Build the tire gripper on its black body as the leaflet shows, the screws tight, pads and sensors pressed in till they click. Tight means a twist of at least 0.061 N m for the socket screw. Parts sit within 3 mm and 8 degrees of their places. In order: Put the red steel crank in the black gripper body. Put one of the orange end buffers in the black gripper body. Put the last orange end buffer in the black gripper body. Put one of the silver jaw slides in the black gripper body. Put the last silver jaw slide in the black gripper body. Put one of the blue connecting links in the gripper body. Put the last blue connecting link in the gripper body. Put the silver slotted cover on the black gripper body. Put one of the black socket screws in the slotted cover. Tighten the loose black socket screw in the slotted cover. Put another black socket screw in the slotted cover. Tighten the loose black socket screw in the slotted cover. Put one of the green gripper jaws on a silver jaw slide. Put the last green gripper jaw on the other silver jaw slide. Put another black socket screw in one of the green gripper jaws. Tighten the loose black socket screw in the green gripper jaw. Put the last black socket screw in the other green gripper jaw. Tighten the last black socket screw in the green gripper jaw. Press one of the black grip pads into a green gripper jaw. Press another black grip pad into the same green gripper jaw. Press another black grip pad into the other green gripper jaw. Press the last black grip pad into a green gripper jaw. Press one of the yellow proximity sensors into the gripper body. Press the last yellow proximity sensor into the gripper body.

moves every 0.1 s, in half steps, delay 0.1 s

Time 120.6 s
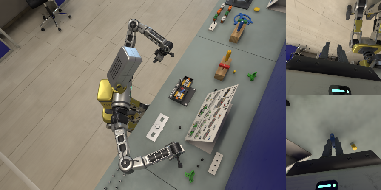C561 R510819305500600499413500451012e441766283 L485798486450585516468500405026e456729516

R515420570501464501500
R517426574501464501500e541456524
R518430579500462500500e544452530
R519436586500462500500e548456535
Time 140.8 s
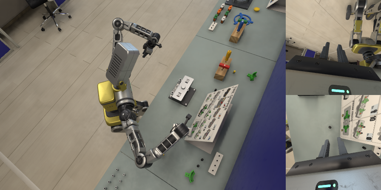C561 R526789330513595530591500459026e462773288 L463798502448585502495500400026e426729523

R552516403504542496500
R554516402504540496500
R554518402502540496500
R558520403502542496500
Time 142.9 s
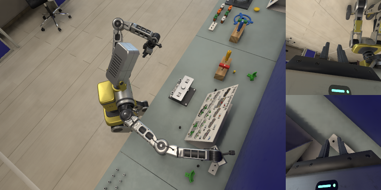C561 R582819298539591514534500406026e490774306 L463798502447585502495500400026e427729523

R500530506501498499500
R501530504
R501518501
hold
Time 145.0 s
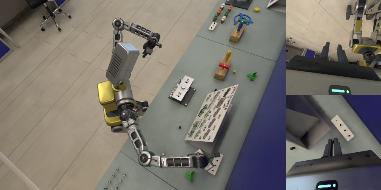C561 R551797294536590523556499417007e465773289 L463798502447585502495500400026e427729523

R421466570500454503500
R431474588501452501500
R438480598501452501500
R442482602501452501500
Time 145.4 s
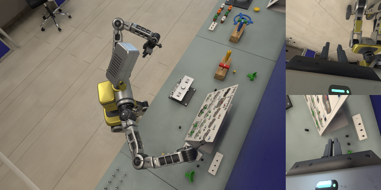C561 R536791311526591533580499440007e458774287 L463798502447585502495500400026e427729523

R445484602501452501500
R446484604501452501500
R453484606501452501500
R461486609501452501500
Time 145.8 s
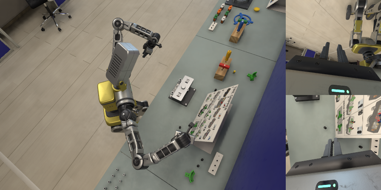C561 R525787333513591540596499470007e460773288 L463798502447585502495500400026e427729523

R474492611501452501500e546476520
R489496613501454501500e557468527
R507498611501454501500
R518502608500454500500
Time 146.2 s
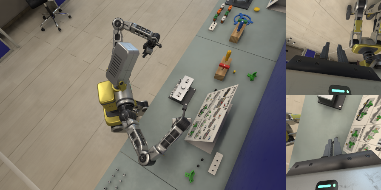C561 R522786356498591542600500505007e472768293 L462798502448585503495500400026e427729523

R528506605501454499500
R532506603501454499500
R537506602501454499500e581474583
R537508602500456500500
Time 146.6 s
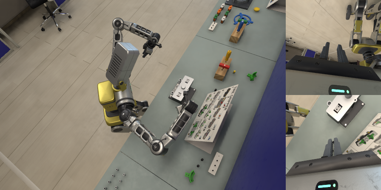C561 R529787378484591539592500539007e491762309 L463798502447585503495500400026e427729523

R535508601500456500500
R535508601501456499500
R537508599501456499500
R537512596500456500500
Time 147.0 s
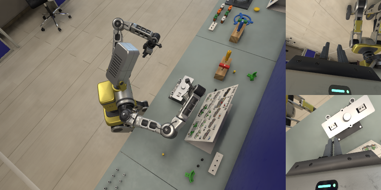C561 R537789400471590532574500567007e505760333 L463798502448585503495500400026e427729523

R533520586499460499500
R527528571500466497500
R516530545501480499500
R509528522500492500500
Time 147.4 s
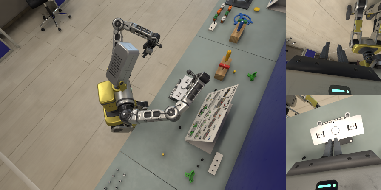C561 R542794415465591524556500583007e510761355 L463798502448585503495500400026e426729523

R504518504
hold
hold
hold
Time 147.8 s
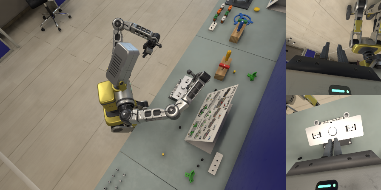C561 R543796416465591523555500583007e510762356 L463798502447585502495500400026e426729523

hold
R500504503
R498510504
R500516503
R500516500
R500516500
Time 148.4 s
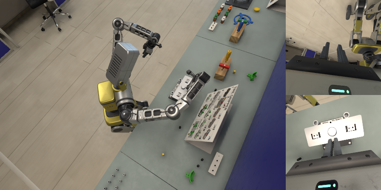C561 R543799416465591523555500583007e510764355 L463798502447585502495500400026e427729523

R500514500
hold
hold
hold
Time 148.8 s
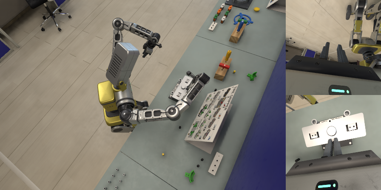C561 R543801416465591523555500583007e510765355 L463798502447585502495500400026e427729523

R500506500
R500510500
R500508500
hold
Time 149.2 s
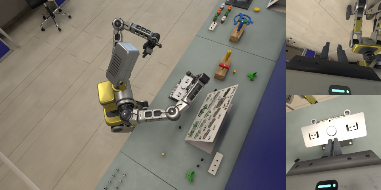C561 R543802416465591524555500583007e511765355 L463798502448585502495500400026e427729523

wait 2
R501504499
R503504500
R501504501
hold
R500504503
R499504501
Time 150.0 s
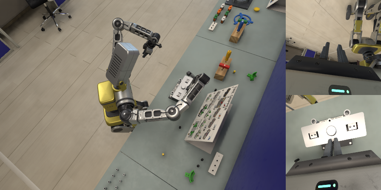C561 R543802416465591523555500583007e511765355 L463798502448585502495500400026e427729523

hold
R497504500
R499504499
hold
R501502499
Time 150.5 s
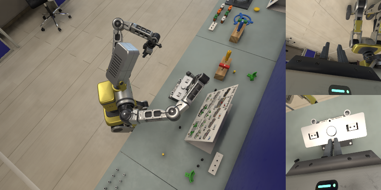C561 R542802416465591524555500583007e511765354 L463798502447585502495500400026e426729523

hold
hold
R501500501
hold
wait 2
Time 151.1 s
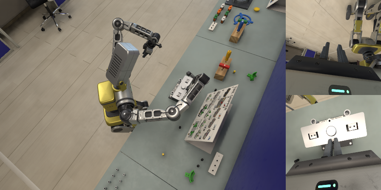C561 R543802417464591523555500583007e511765355 L463798502448585502495500400026e426729523

R500504500
R501508501
hold
hold
hold
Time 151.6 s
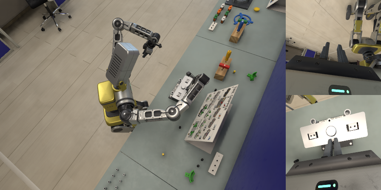C561 R542803417464590523555501583007e511766355 L462798502448585502495500400026e426729523

R503502500501500499514
R503502500501500499509
hold
hold
R499488501
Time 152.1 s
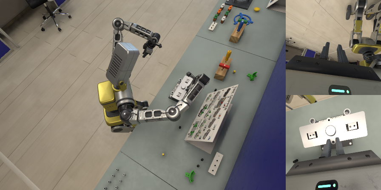C561 R543803417465590524555500583016e511766355 L463798502447585502495500400026e427729523

R500470500
R500468500495500491500
R500484500487500480500
R501498499480500469500
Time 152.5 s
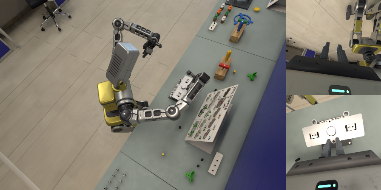C561 R543799417469593521555500583016e510762355 L463798502447585502495500400026e427729523

R503504497479500468500e492468491
R503502497479500468500
R503500497479500468500
R501500499484478474500
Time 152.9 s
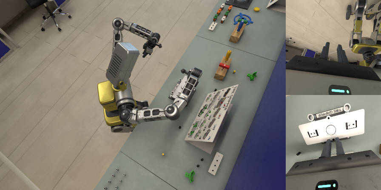C561 R543799416492599506555500583016e508756354 L463798502447585502495500400026e427729523

R500500500492440486500
R500500500499412496500
R500502500500402500500
R500500500500400500500
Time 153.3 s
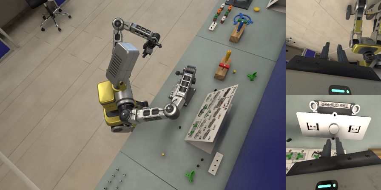C561 R543799416501600500512500599016e508756354 L463798502447585502495500400026e427729523

R500500500500400500500
R500500500500402500500
R500500500499402501500
R500500500500422500500
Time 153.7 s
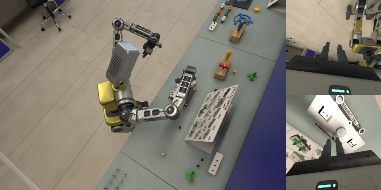C561 R543799416500600501442500582016e509758354 L463798502447585502495500400026e427729523

R500500500500462500500
R500500500500490500500
R500500500
hold
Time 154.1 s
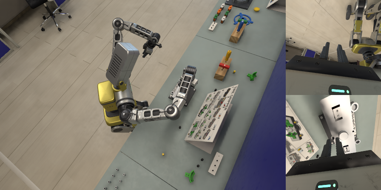C561 R543799416500600501423500563016e509759354 L463798502447585502495500400026e427729523

hold
R500514500
R500526500497500500500e500504497
R500524497
R500512500
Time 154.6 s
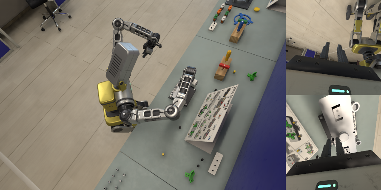C561 R543802416500600499423501564016e509759354 L463798502447585502495500400026e427729523

hold
hold
R500500500500500500484
hold
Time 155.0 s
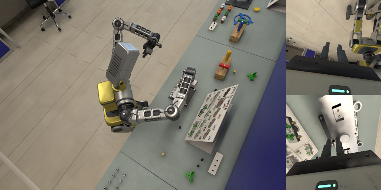C561 R543803416500600499423501564013e509760354 L463798502447585502495500400026e427729523

hold
hold
hold
R500502500
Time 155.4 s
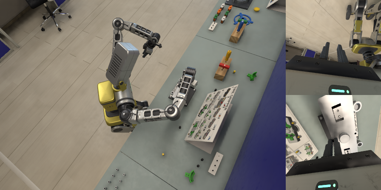C561 R543803416500600499423501564007e509760354 L463798502448585502495500400026e427729523

R500504500
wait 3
R500504500500548500500
R500504500500594500500
R500504500500614500500
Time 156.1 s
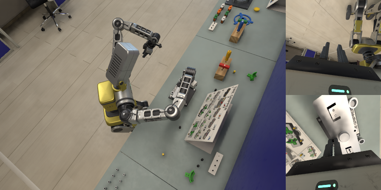C561 R543803416500600499448501585007e509759354 L463798502448585502495500400026e427729523

R500504500500616500500
R500504500501616499500
R500504500501616499500e496488496
R500504500500616500500
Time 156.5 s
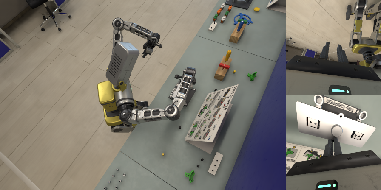C561 R543803416501600500529500596007e509758353 L463798502447585502495500400026e427729523

R500504500500616500500
R500504500500616500500
R500504500500616500500
R500504500500616500500
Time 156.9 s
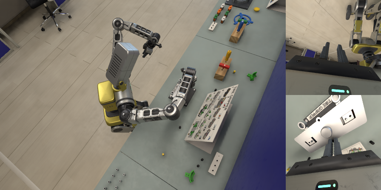C561 R543803416500600500591500542006e508756354 L463798502448585502495500400026e427729523

R500504500500616500500
R500504500500616500500e494484500
R500504500500616500500
R500504500500616500500
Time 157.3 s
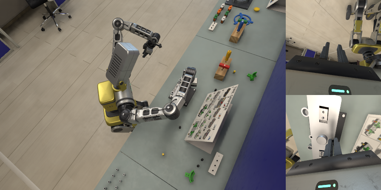C561 R543803416500600500591500459006e507753354 L462798502448585502495500400026e427729523

R500504500500614500500
R500504500499614499500
R500504500499616499500
R500504500500616500500
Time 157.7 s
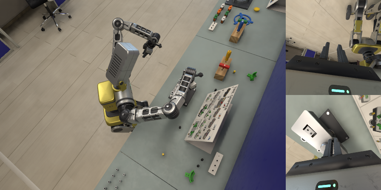C561 R543803416500600500530500405006e507751354 L462798502448585502495500400026e427729523

R500504500500614500500e493482504
R500504500500614500500
R500504500499616499500
R500504500500616500500
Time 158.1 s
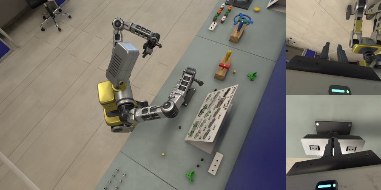C561 R543803416500600500448500414006e505747355 L463798502447585502495500400026e427729523

R500504500500614500500
R500504500500614500500
R500504500500614500500
R500504500500614500500e488478511
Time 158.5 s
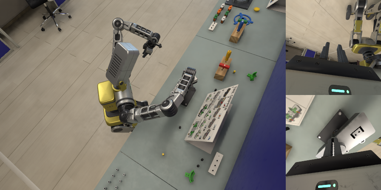C561 R543804416500600500402501482006e504744356 L462798502448585502495500400026e427729523

R500504500500608500500
R500504500499568501500
R500504500499526501500
R500504500500504500500
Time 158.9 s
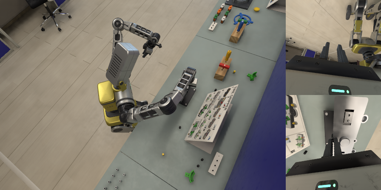C561 R543804416500600500406500533006e502741358 L463798502448585502495500400026e426729523

hold
hold
R500504500500498500514
R500504500500498500509
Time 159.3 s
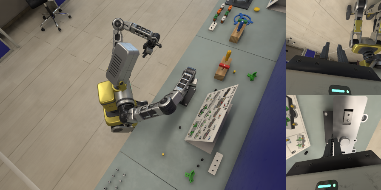C561 R543803416500600500406500533008e502741357 L463798502448585502495500400026e426729523

hold
hold
R500496500
R500480500500500500500
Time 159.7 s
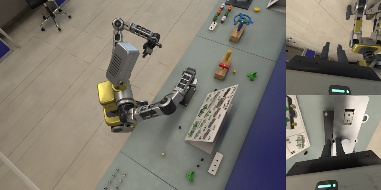C561 R543804416500600500405500533015e502741357 L463798502447585502495500400026e426729523

R500466500500492500500
R499474501500454500500
R500492500500412500500
R501502499499392501500
